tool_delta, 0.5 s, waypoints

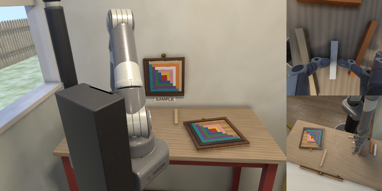R -196 711 1035, -13 99 11, 16 -9 98, 20, tips 0 -23 158, 30 123 159, 0 20 160, -30 125 157. Base. Camera 1573, -3 40 92, 100 6 0

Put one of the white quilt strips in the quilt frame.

R500500500500500500489t500503500i500498501m500492498r500496503 B500500500
